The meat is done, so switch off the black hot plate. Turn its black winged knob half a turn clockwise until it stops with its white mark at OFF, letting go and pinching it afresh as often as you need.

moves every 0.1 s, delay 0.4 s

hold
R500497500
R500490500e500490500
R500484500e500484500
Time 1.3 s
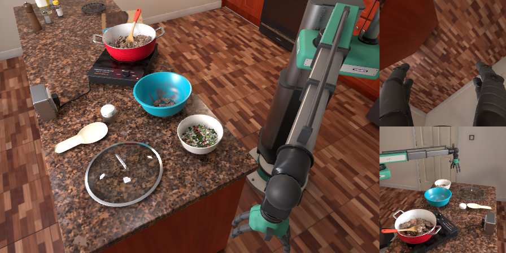C547 R552684317500600500596500473126t518426647i518574647m482574647r482426647e564622338

R500482500e500482500
R500486500e500486500
hold
R500499500
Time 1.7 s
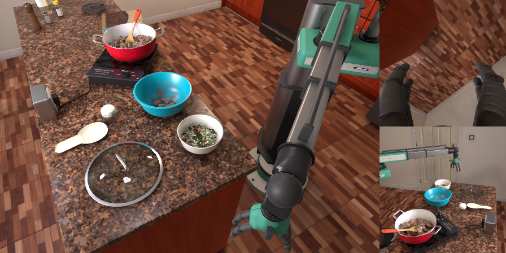C547 R551681317500600500596500473126t518426647i518574647m482574647r482426647e564620338

hold
hold
R499500502499500501500t500505500i500495500m500495500r500505500
R498500505497501502500t500512500i500488500m500488500r500512500
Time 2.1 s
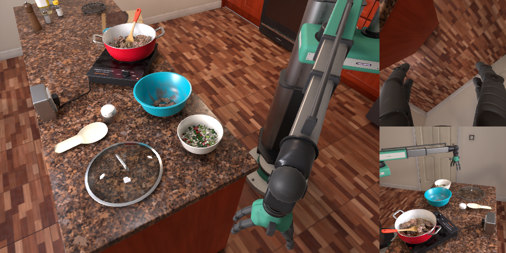C547 R551676317500600500596500473126t518426647i518574647m482574647r482426647e564615338

R494499512493502504500
R490498520489504506500t500509499i500490499m500490499r500510499
R484496532486506507500t500506500i500489500m500489500r500511500
R478493541485507508500t500505500i500489500m500489500r500511500
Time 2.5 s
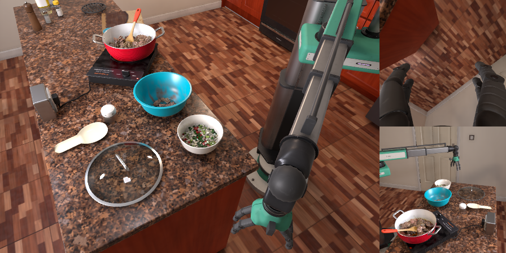C547 R551676317499600499596500473126t518427647i518573647m482573647r482427647e564615339

R474491549485509509500t500506500i500488500m500488500r500512500
R472489553485510510500t500507500i500489500m500489500r500511500
R471486554485511510500t500508500i500488500m500488500r500512500
R471484554485511510500t500508500i500488500m500488500r500512500
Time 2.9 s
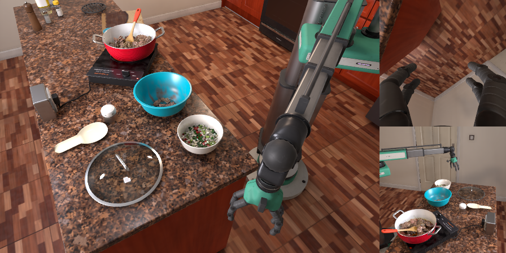C547 R545675328489598482594504465098t518441647i518556647m482556647r482444647e565615356

R471482554486511510500t500509500i500488500m500488500r500512500
R471480554486511510500t500509500i500495500m500495500r500505500
R471479554487511510500t500509500i500495500m500495500r500505500
R471479554488511510500t500511500i500496500m500496500r500504500
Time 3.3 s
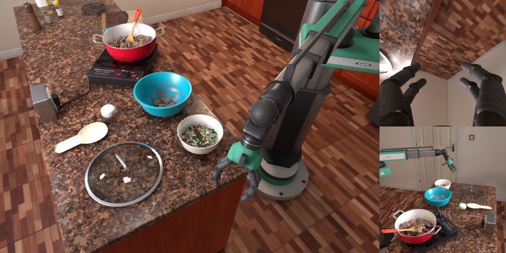C547 R532669350471588463586507450076t518450647i518542647m482542647r482458647e565615389

R470481553490511508500t500504500i500492499m500492499r500508499
R470485553492511506500t500514497i500475493m500475493r500525493
R470491552495511503500t500503499i500496499m500496499r500504499
R470495552497511501500t500502500i500506501m500506501r500494501
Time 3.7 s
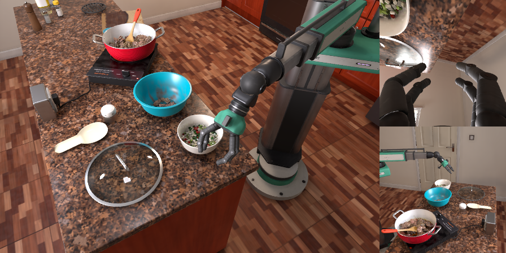C547 R518660374452574452576507435056t518461647i518534647m482534647r482466647e566615418

R469498552498512499500
R470499552498512499500
R470500552498512499500
R470501553498512499500
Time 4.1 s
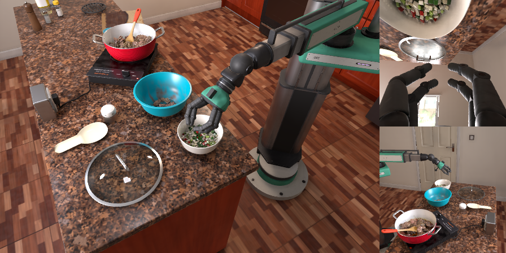C547 R505655398439565453563504423032t518471645i518520644m482520644r482480644e563615439

R470501552498511499500
R470500552498511500500
R469500552498512500500
R469500553498512499500
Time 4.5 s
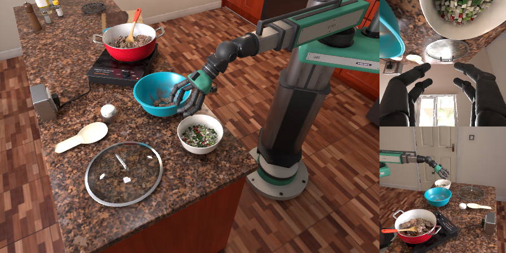C547 R491654421433565463549500413045t518469646i518530646m482530646r482470646e555614455

R470500553498511499500
R470500552498511499500
R470502552499511498500
R469503552499511497500
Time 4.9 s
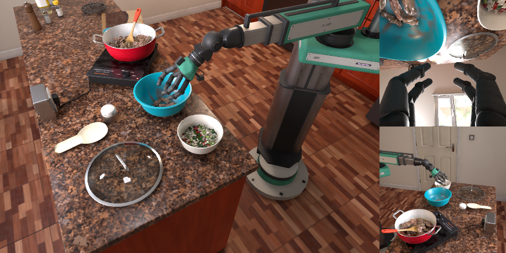C547 R477654445429564472533496406045t518469646i518531646m482531646r482469646e546615469

R469504552498511497500
R470505552499511497500
R470505551499510496500
R471505549498509496500
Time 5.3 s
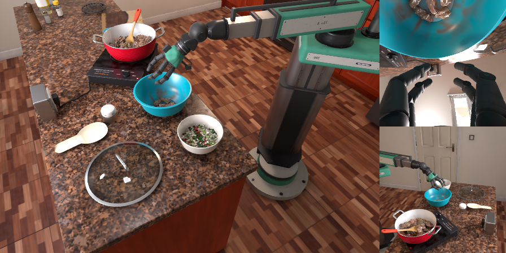C547 R465655466426565480519492402045t518469646i518531646m482531646r482469646e535615484

R474506544499509496500
R478506538499508496500
R482505530499506497500
R487504522500504497500
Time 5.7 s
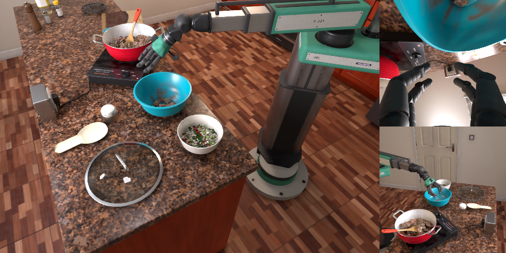C547 R450657492428569491501489401045t518469646i518531646m482531646r482469646e521615498

R492504514500503498500
R495502507
R498501503500501499500
hold
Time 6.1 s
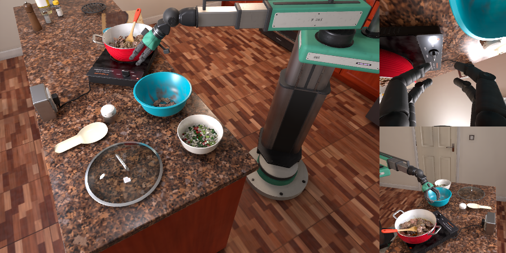C547 R441659507431573496491487401045t518469646i518531646m482531646r482469646e509614510

hold
R500503500500500498500
R497507500500500494500
R487515502501500488500
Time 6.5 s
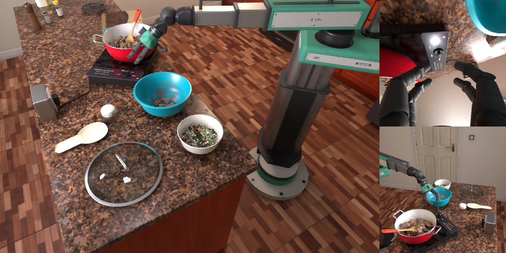C547 R439660511433574498488487402045t518469646i518531646m482531646r482469646e505615513

R477521504501500482500
R468523505500500478500
R466521505500501476500
R474518504501501476500
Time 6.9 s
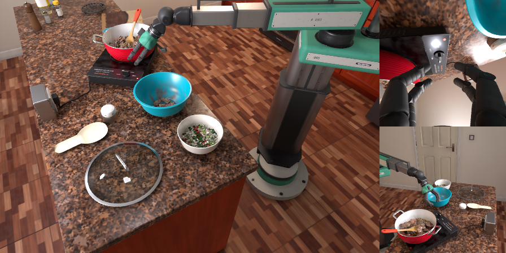C547 R438663511438578499487488402045t518469646i518531646m482531646r482469646e503615512

R484513503501500477500
R493508501500500479500
R497504500500500483500
R499502500500500488500
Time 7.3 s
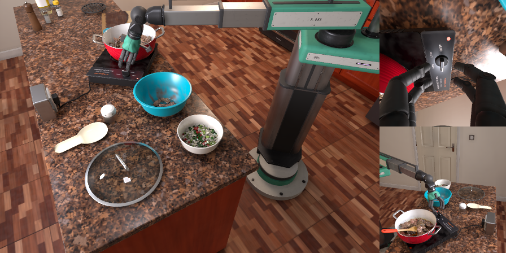C547 R426673513467594500483494402045t518469646i518531646m482531646r482469646e475615513

R499500500500500492500
R500500500
R500500500500500499500
hold
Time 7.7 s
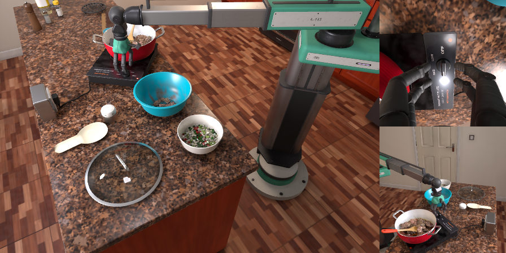C547 R423676513495600500482499402045t518469646i518531646m482531646r482469646e453615514

hold
R500501500
R500505500e500505500
R500511500e500511500
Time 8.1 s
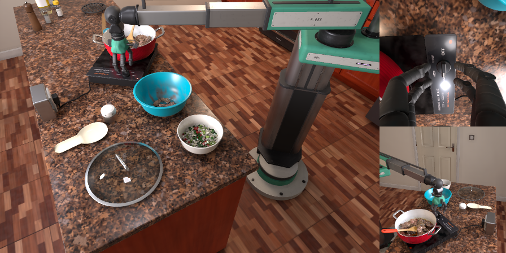C547 R424676514500600500482500402045t518469646i518531646m482531646r482469646e448615514

R499515500e499515500
R500513500e499513500
R500506500
hold
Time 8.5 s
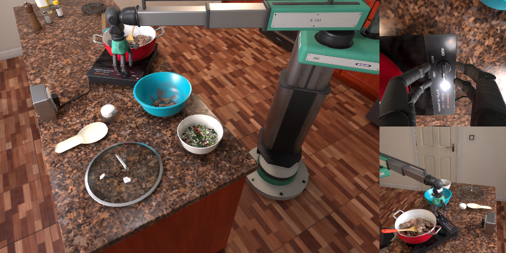C547 R424678514500600500482500402045t518469646i518531646m482531646r482469646e448616514

hold
hold
hold
Rt500504500i500496500m500496500r500505500
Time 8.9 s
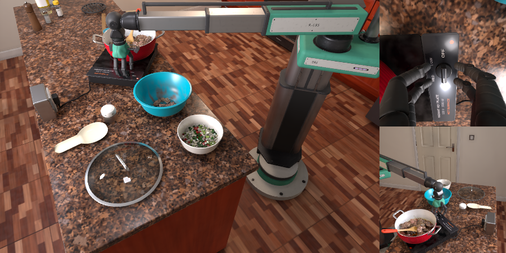C547 R423682514500600500482500402045t518469646i518531646m482531646r482469646e448620514

hold
Rt500504500i500495500m500496500
Rt500504500i500496500m500496500r500504500
Rt500504500i500496500m500496500r500504500
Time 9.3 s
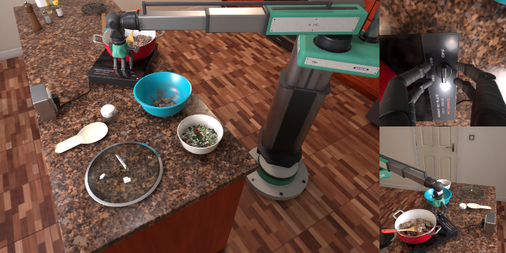C547 R423682514500600500482500402045t518469646i518531646m482531646r482469646e448620514

Rt500504500i500496500m500496500r500504500
Rt500504500i500496500m500496500r500504500
Rt500504500i500496500m500496500r500504500
Rt500504500i500496500m500496500r500504500
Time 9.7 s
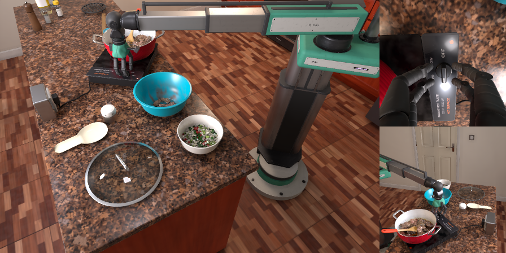C547 R423682514500600500482500402034t518475646i518525646m482526646r482475646e448620514

Rt500504500i500496500m500496500r500504500
Rt500504500i500496500m500496500r500504500
Rt500504500i500496500m500496500r500504500
Rt500504500i500496500m500496500r500504500
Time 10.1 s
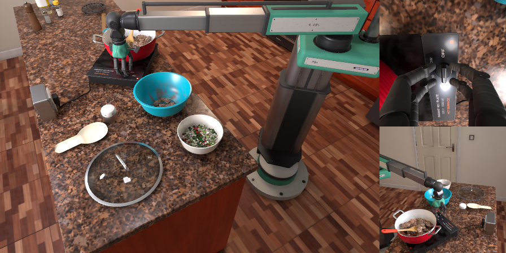C547 R423682514500600500482500402026t518479646i518521646m482522646r482479646e448620514

Rt500504500i500496500m500496500r500504500
Rt500504500i500496500m500496500r500504500
Rt500504500i500499500m500501500r500504500
Rt500504500i500501500m500501500r500504500
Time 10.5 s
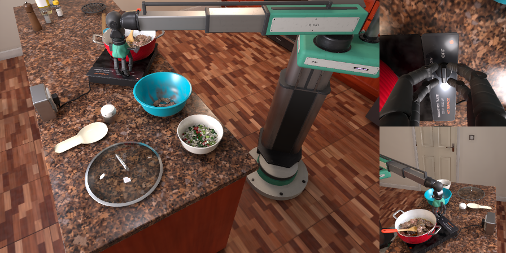C547 R423682514500600500482500402015t518485646i518516646m482516646r482484646e448620514

Rt500499500r500504500
R500501500500502500500r500504500
R500501500500504500500r500502500
R500500500500513500500t500508497i500489496m500490496r500509495
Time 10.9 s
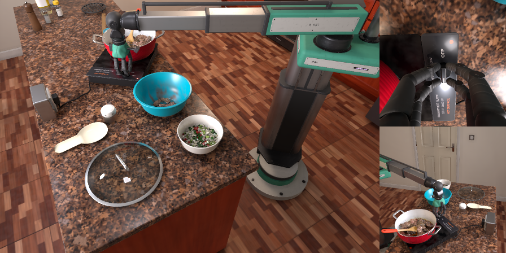C547 R423682513500600500482500402009t518489646i518514647m482515647r482489646e448620514

R500499500500525500500t500515494i500480491m500480491r500518490
R500499500500536500500t500519491i500475487m500473486r500524486
R500500500500545500500i500477488m500474487
R500500500500550500500i500477488m500475488
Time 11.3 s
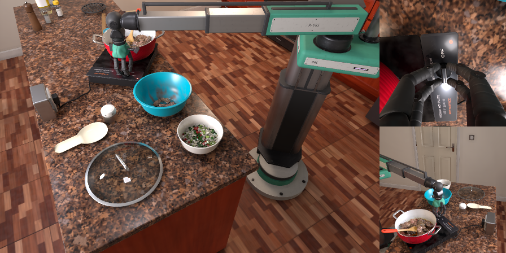C547 R424682514500600500477500403011t518488646i518515647m482516647r482491647e448621514

R499499500500552500500
R499499500500552500500
R499500501501552501500
R499500501501552501500
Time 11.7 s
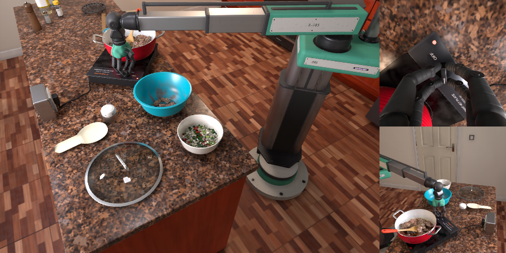C547 R424682513500600500426500432005t519491646i518512645m482514646r482493645e449620514

R498500501500552501500
R498500502500553500500
R498499502500552500500
R498500503501552500500
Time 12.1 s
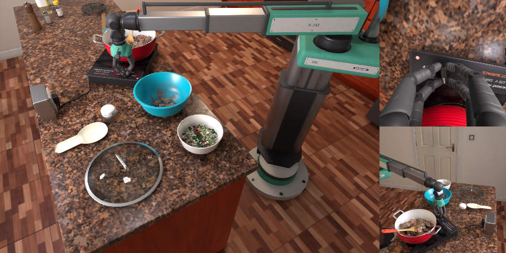C547 R424682513500600500400500505005t519491646i518512645m482514646r482493646e449620513

R499500503501552501500
R499500503501549501500
R499500504501545500500
R499499504501537500500
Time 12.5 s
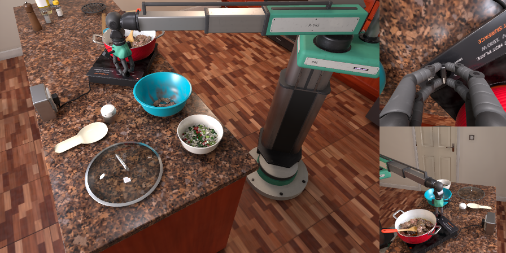C547 R424682513501600500434501575005t519491646i518512645m482513646r482492646e448620513

R500499504500527500500
R500500504500518500500
R500500504501509500500
R500500504501503500500
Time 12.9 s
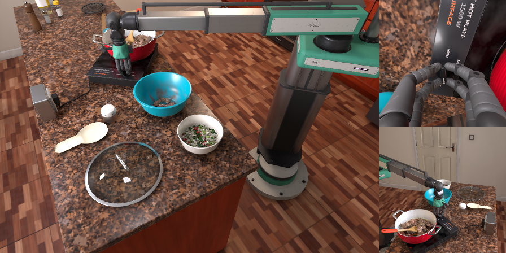C547 R424682513500600500493500600005t519491646i518512645m482513646r482492646e448620513

hold
hold
Rt500513494i500485493m500483493r500517492
Rt500504498i500495498m500495498r500505498
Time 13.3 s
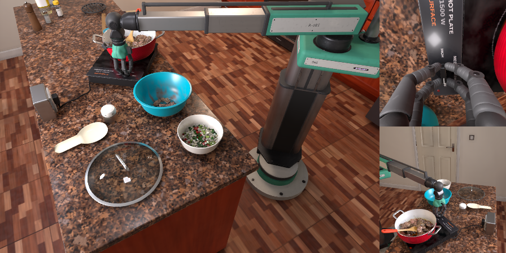C547 R423682512500600500522500598005t518490646i518511645m482513646r482492646e448620513

R500499504501500502500t500499500i500501500m500501500r500499500
R501500504501500504500t500498500i500502500m500502500r500498500
R501499503500500509500t500498500i500504500m500504500r500498500
R501498502500500514500t500497499i500505500m500505500r500496499
R503495501500500518500t500487499i500514501m500513500r500485499
R503491501500500519500t500484499r500481499
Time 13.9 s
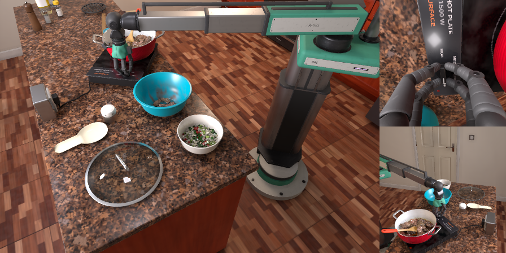C547 R423682513499600500523500597007t518488647i518512645m482514646r482490646e449620513

R505488500500499520500t500489500m500508500r500486500
R508486500500499520500t500497500r500495500
R518483500500500520500i500502500r500500501
R526480500500500520500
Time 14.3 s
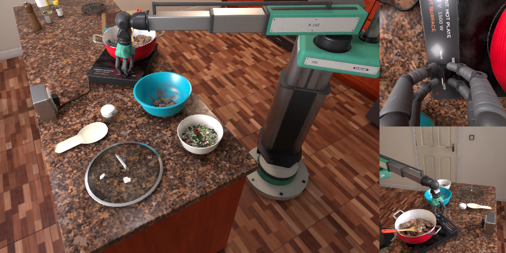C547 R423681513480598500523505597019t518482646i518518646m482520646r482484646e461620514

R530477500500500520500
R528477500500500518500
R519480500500500515500
R510485500500500511500
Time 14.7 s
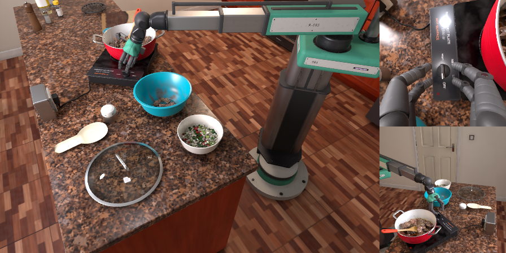C547 R427674514452588500520511597039t518472646i518527646m482527646r482471646e481620514

R504491500500500506500
R501495500500500503500
hold
hold
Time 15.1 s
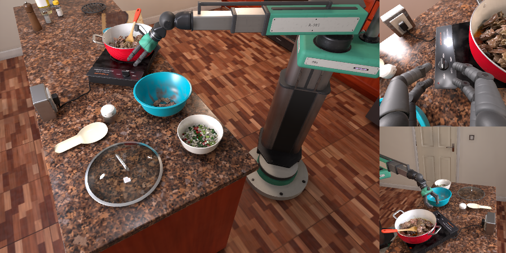C547 R437665514432573500516516597039t518472646i518528646m482527646r482472647e506620514

hold
hold
hold
hold
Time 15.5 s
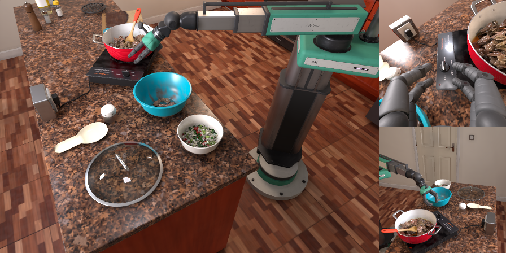C547 R439662514426567500515517597039t518472646i518528646m482527646r482472647e509620514

hold
hold
hold
hold
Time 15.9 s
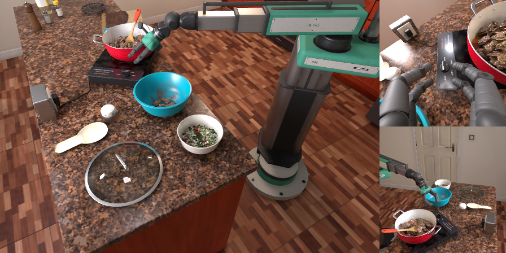C547 R439662514426567500515517597039t518472646i518528646m482527646r482472647e509620514

hold
hold
hold
hold
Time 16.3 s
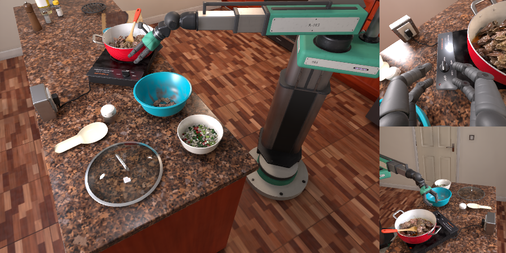C547 R439662514426567500515517597039t518472646i518528646m482527646r482472647e509620514

hold
hold
hold
hold
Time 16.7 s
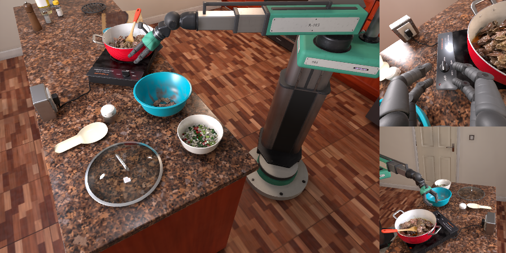C547 R439662514426567500515517597039t518472646i518528646m482527646r482472647e509620514

done
